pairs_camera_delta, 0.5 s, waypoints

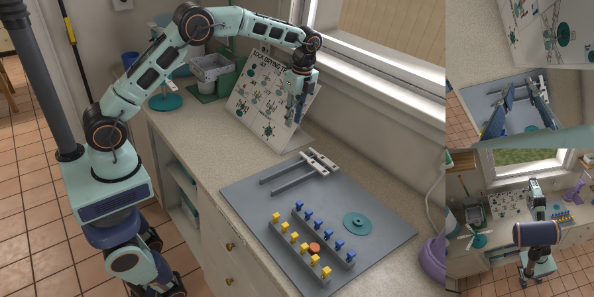R 249 -103 1093, 0 78 63, 85 -32 41, 30. Base. Camera 793, 0 -78 -63

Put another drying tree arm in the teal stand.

position x=+50 y=+70 z=+25 rotation rx=+0.1 ry=+0.3 rz=-0.5 grip=-1 | base forward=+0 left=+0 turn_left=+0.0
